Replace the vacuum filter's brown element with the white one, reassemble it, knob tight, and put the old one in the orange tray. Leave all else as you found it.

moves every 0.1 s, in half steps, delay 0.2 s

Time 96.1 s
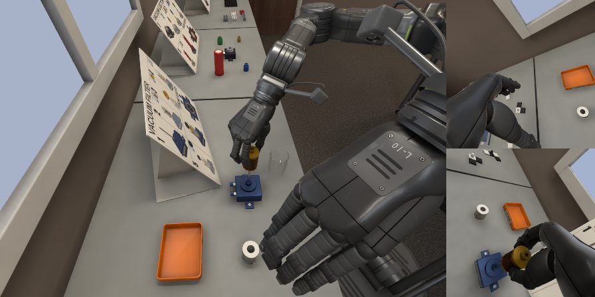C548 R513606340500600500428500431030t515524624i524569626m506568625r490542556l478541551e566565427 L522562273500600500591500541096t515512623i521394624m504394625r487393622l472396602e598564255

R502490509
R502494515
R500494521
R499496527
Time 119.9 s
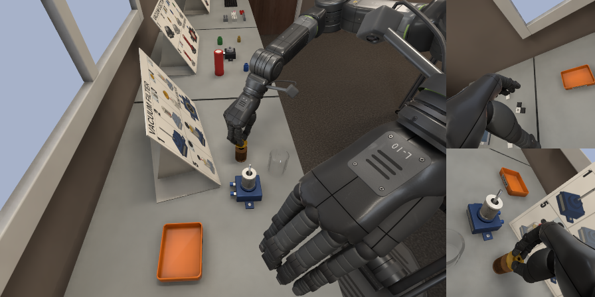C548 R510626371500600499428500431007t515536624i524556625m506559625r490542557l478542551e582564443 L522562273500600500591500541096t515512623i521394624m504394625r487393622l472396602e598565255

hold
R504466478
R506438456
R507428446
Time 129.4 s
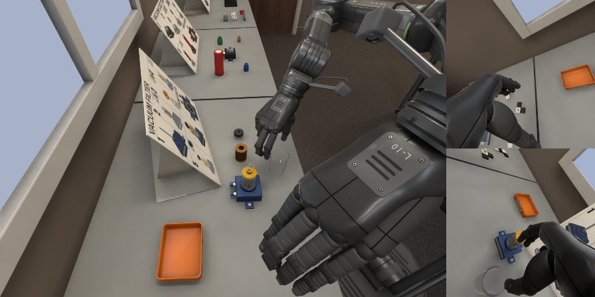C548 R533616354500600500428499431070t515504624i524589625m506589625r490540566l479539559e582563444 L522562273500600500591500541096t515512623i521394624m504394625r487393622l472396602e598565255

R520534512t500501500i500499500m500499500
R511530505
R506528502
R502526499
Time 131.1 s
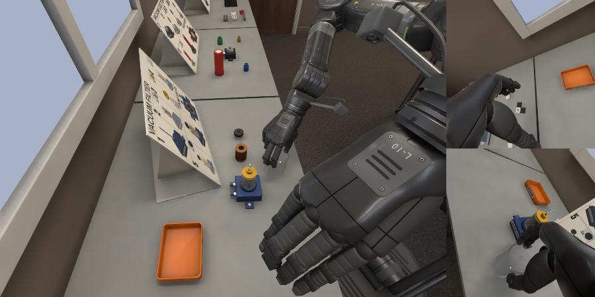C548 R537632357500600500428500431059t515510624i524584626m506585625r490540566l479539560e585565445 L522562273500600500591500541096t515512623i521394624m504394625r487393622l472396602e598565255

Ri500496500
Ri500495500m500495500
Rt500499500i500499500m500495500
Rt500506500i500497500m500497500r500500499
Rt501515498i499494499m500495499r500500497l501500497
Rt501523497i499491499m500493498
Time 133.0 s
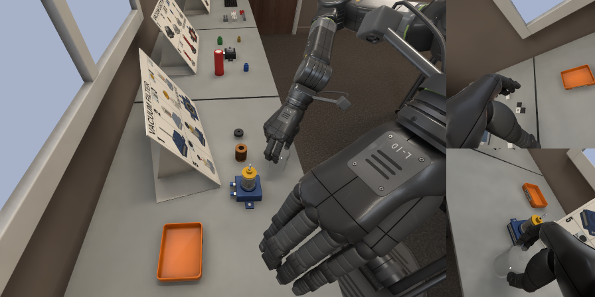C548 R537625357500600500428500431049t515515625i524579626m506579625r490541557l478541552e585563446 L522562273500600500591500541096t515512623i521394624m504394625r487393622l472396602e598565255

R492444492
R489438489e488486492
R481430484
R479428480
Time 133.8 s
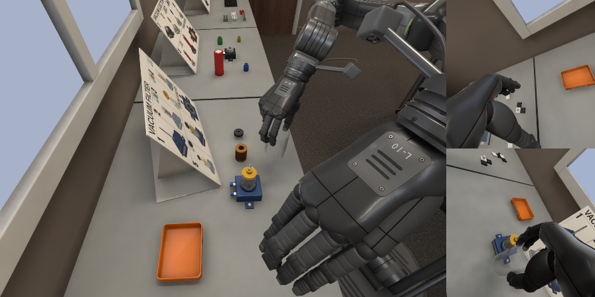C548 R530600351500600500428500431049t515515625i524579626m506579625r490542556l478542551e577560440 L522562273500600500591500541096t515512623i521394624m504394625r487393622l472396602e598564255

R468488474
R468498473
R464500471
R462502471
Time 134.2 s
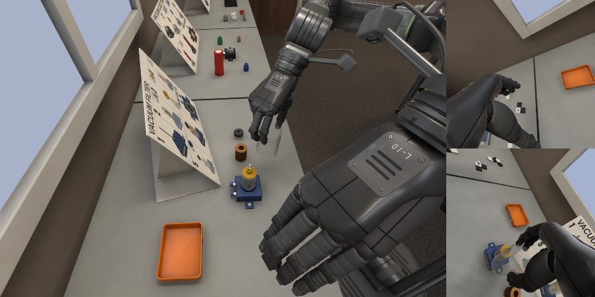C548 R522596345500600500428500431049t515515625i524579626m506579625r490542556l478542551e571562433 L522562273500600500591500541096t515512623i521394624m504394625r487393622l472396602e598564255

R459502468
R468500473
R485498486
hold
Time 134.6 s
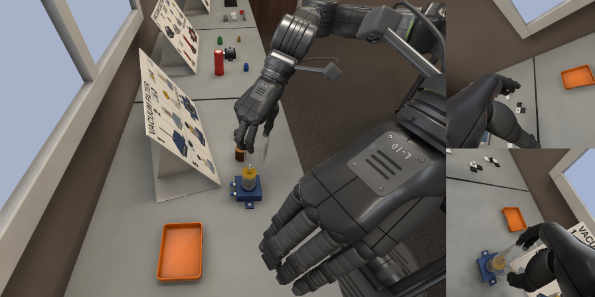C548 R514597340500600500428500431049t515515625i524579626m506579625r490542556l478542551e565563426 L522562273500600500591500541096t515512623i521394624m504394625r487393622l472396602e598564255

hold
hold
hold
R501512498
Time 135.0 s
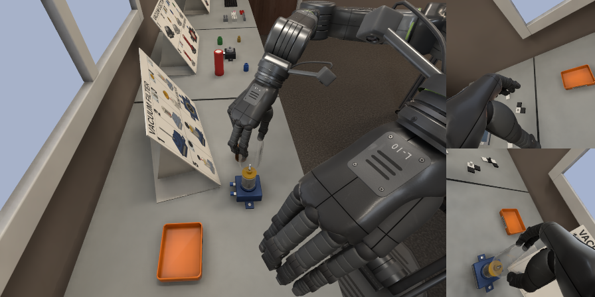C548 R513597339500600500428500431049t515515625i524579626m506579625r490542556l478542551e565563425 L522562273500600500591500541096t515512623i521394624m504394625r487393622l472396602e598564255

R501526498
R504532499
R504530501e503506503
R504528501e503504503
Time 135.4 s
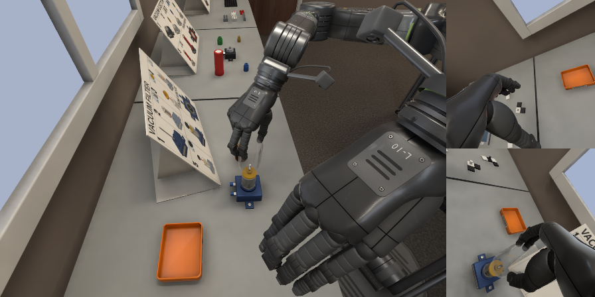C548 R513602339500600500428500431049t515515625i524579626m506579625r490542556l478542551e565565426 L522562273500600500591500541096t515512623i521394624m504394625r487393622l472396602e598564255

R504526499e503506503
R505526497e502510501
R502524499e502510501
R504526499e502508501
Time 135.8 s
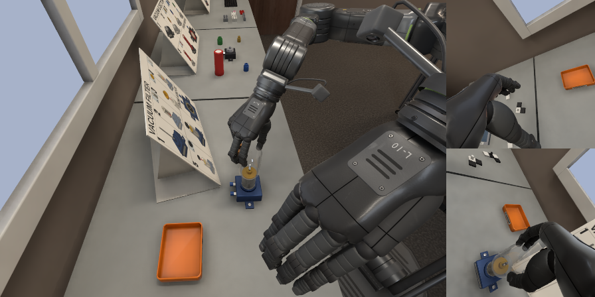C548 R513608339500600500428500431049t515515625i524579626m506579625r490542556l478542551e566566426 L522562273500600500591500541096t515512623i521394624m504394625r487393622l472396602e598564255

R504524499
R504522499
R504522501
R502520499
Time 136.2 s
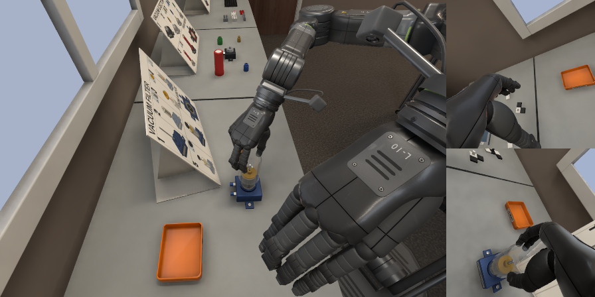C548 R513613339500600500428500431049t515515625i524579626m506579625r490542556l478542551e566568427 L522562273500600500591500541096t515512623i521394624m504394625r487393622l472396602e598564255

R501516498
R501510498
R502502499
hold
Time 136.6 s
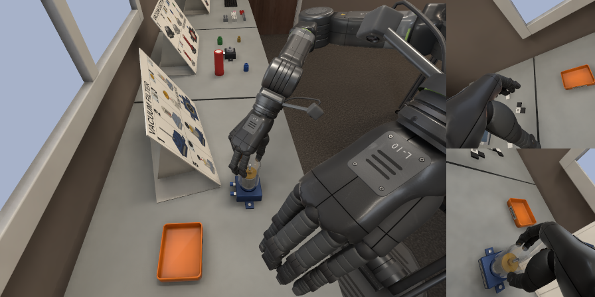C548 R513618339500600500428500431049t515515625i524579626m506579625r490542556l478542551e566569426 L522562273500600500591500541096t515512623i521394624m504394625r487393622l472396602e598564255

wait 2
R502498499
R502500499
R502504501
R502504501
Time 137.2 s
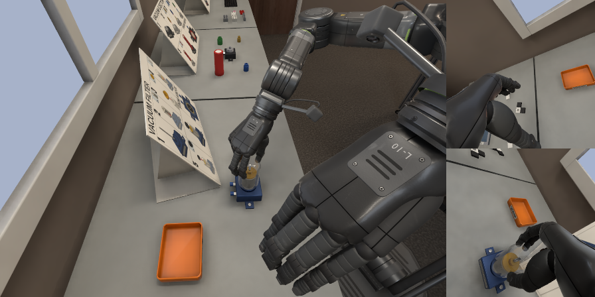C548 R513619339500600500428500431049t515515625i524579626m506579625r490542556l478542551e566570426 L522562273500600500591500541096t515512623i521394624m504394625r487393622l472396602e598564255

R502504501
R502504499
R502504499
R502502499
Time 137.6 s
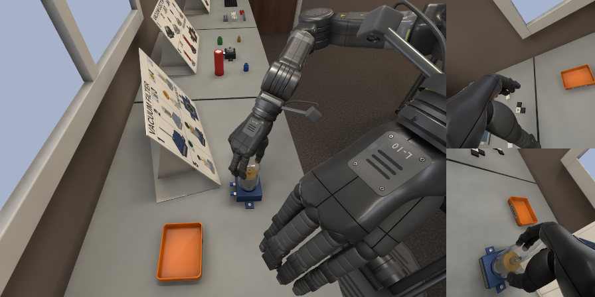C548 R513620339500600500428500431049t515515625i524579626m506579625r490542556l478542551e567570426 L522562273500600500591500541096t515512623i521394624m504394625r487393622l472396602e598564255

R502500499
hold
hold
hold
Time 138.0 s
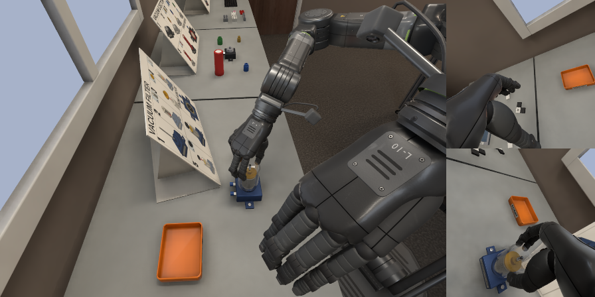C548 R513621339500600500428500431049t515515625i524579626m506579625r490542556l478542551e567570426 L522562273500600500591500541096t515512623i521394624m504394625r487393622l472396602e598564255

R502500501
R502504501
R502506501
R502506499
R502506499
R502506499
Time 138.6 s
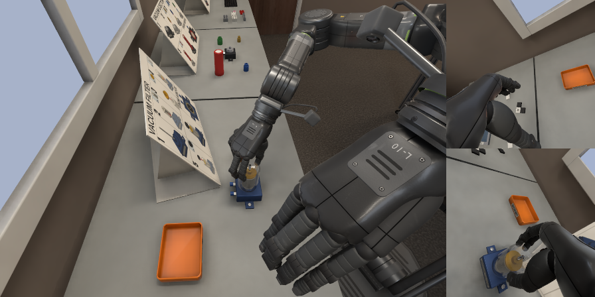C548 R513622339500600500428500431049t515515625i524579626m506579625r490542556l478542551e567571426 L522562273500600500591500541096t515512623i521394624m504394625r487393622l472396602e598564255

R502506499
R501504498
R502504499
hold
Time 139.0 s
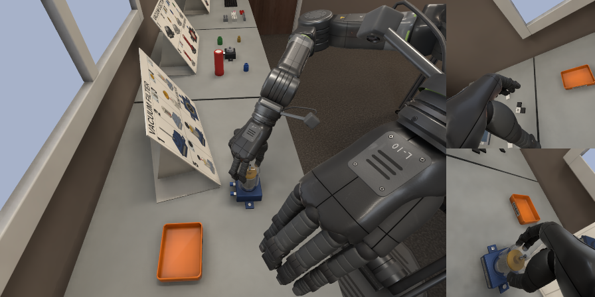C548 R513624339500600499428500431049t515515625i524578626m506578625r490542556l478542551e567571426 L522562273500600500591500541096t515512623i521394624m504394625r487393622l472396602e598564255

hold
Rt500511499i500495500m500496499
Rt500501500i500500501m500500501
Rt500499500i500501500m500501500
Rt500499500i500502500m500502500
Rt500498500i500502500m500502500
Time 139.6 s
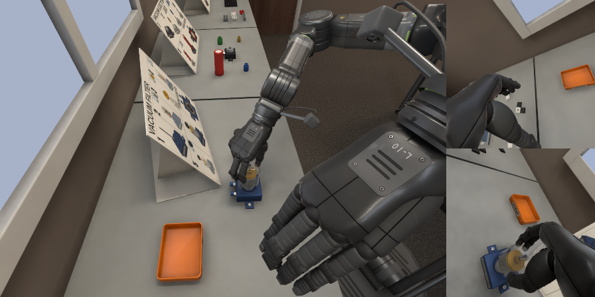C548 R513624339500600499428499431051t515513625i524579626m506579626r490542556l478542551e567571426 L522562273500600500591500541096t515512623i521394624m504394625r487393622l472396602e598564255

Rt500498500i500503500m500503500
Rt500492500i500508500m500508500r500500503l500498503
Rt500493500r500499503l500499503
Rt500496500r500498507l501498506
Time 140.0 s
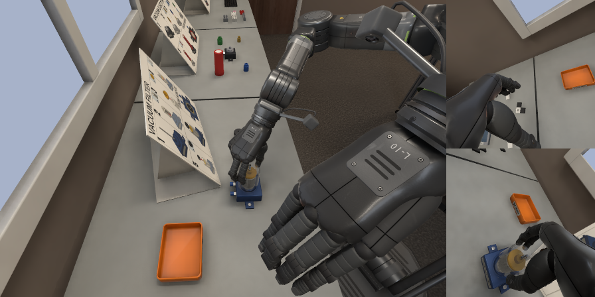C548 R513624339500600500428500431056t515511625i524582626m506582626r490542556l478542551e567572426 L522562273500600500591500541096t515512623i521394624m504394625r487393622l472396602e598564255

Ri500501499r500499505l501500504
R502488499l500500503
R502472499r500500502l500500502
R502458499r500500502
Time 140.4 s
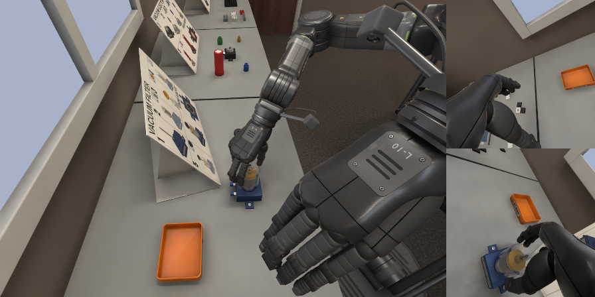C548 R513624339500600500428500431068t515505625i524588626m506588626r490540563l478540557e567571426 L522562273500600500591500541096t515512623i521394624m504394625r487393622l472396602e598564255

R502452499r500500502
R504452499r500500502l501500501
R504452499
R504462501
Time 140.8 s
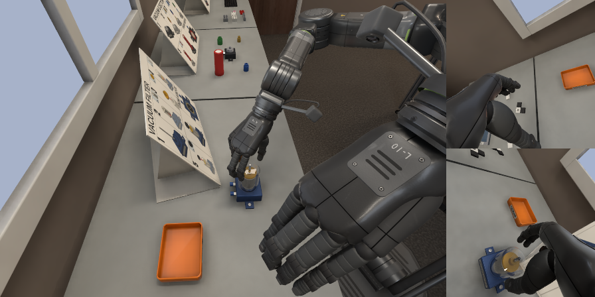C548 R513616339500600499428500431068t515505625i524588625m506588626r490540565l478540558e566569427 L522562273500600500591500541096t515512623i521394624m504394625r487393622l472396602e598564255

Rl500499501
R502494499
hold
hold
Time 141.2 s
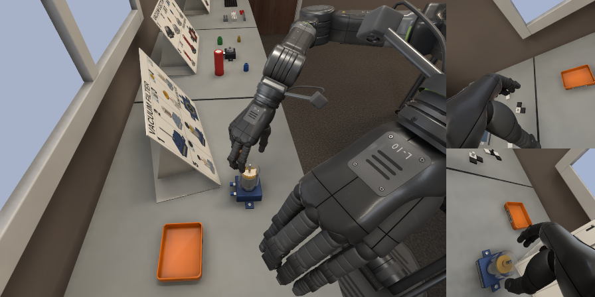C548 R513611339500600500428500431068t515505625i524588625m506588626r490540566l479539560e566567427 L522562273500600500591500541096t515512623i521394624m504394625r487393622l472396602e598564255

R498500531500490500500t500504500i500494500m500495500
R496502561500480500500
R493506577500476500500m500495500
R494510575500476500500t500504500
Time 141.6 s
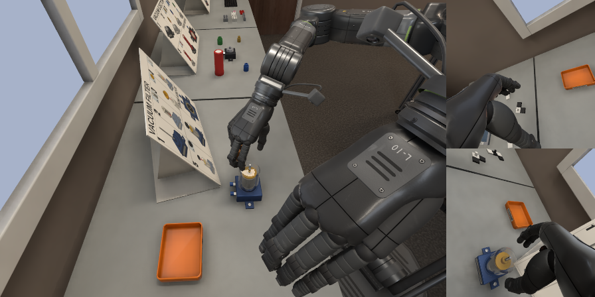C548 R513611345500600500433500426061t515508625i524584625m506585626r490540566l478539560e569567431 L522562273500600500591500541096t515512623i521394624m504394625r487393622l472396602e598564255

R494514573500476500500t500502500i500498500m500498499
R497514570500476500500t501509500i499494500m500495499r500500498l501501498
R500516568500476500500t500501500i500499500m500499500r501500500l501500500
R500518568499476502500t500507499i500497500m500496500r500500499l500500499
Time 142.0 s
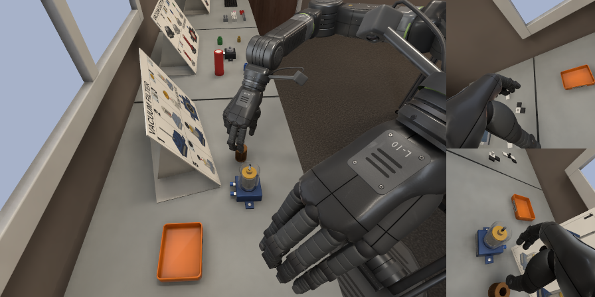C548 R511615363500600500449500414050t515514625i523579625m506580625r490540565l479539559e576565438 L522562273500600500591500541096t515512623i521394624m504394625r487393622l472396602e598564255

R499526572501474502500t500501499i500499500m500499500r500500501l500500501
R500532577502472501500t500506499i500496500m500497499r499500500l500500499
R501540579500472500500t500498500i500501500m501500500r500500501l500500501
R500546581500470500500i500501500
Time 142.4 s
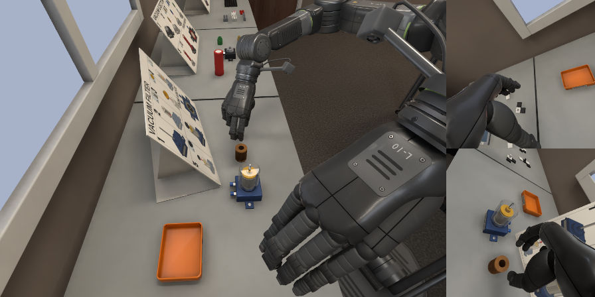C548 R510620377500600500464500407045t515517624i524577625m506578625r490540566l479539559e581565442 L522562273500600500591500541096t515512623i521394624m504394625r487393622l472396602e598564255

R501554579502470501500m500501501e502504501
R501554571502474501500
R502548552500480500500
R503544534500486500500t500501500m500499500
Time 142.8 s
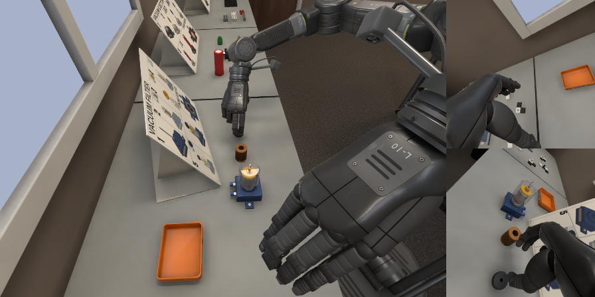C548 R510632395500600500485500401048t515515624i524578625m506579626r490540566l478539560e582566443 L522562273500600500591500541096t515512623i521394624m504394625r487393622l472396602e598565255

R502536515i500499500
R503528505502498501500
R502524501
R502524499
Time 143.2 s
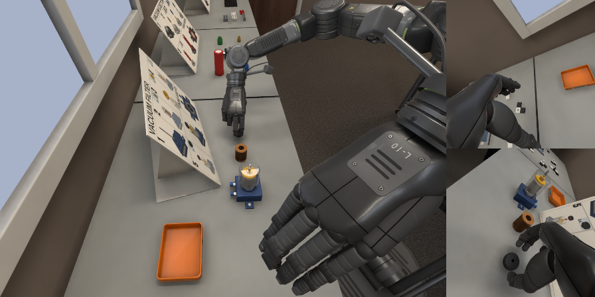C548 R510639398500600499489499401047t515516624i524578625m506578625r490540566l478539560e580569441 L522562273500600500591500541096t515512623i521394624m504394625r487393622l472396602e598565255

R502520499
R502514499
hold
hold
